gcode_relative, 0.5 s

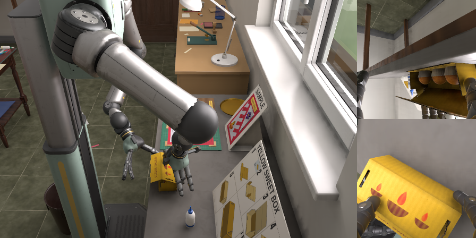R 290 -69 64, -16 34 -93, 48 -80 -37, 101, tips 0 -60 145, 23 102 129, 0 59 147, -23 102 129. L 183 -7 26, 52 -67 -54, 83 54 13, 126, tips 0 77 144, 23 -103 129, 0 -74 147, -23 -103 129. Base. Camera 294 -985 963, 2 81 -58, 100 -3 -1

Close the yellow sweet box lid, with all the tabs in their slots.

T1 G91 G1 X-0.5 Y0.1 Z-0.6 A-1.0 B-0.3 C0.3 S99.7
T2 G91 G1 X-0.4 Y-2.0 Z-0.3 A0.0 B0.0 C0.0 S125.8
T2 M100 (thumb) 0.0 -1.7 1.4
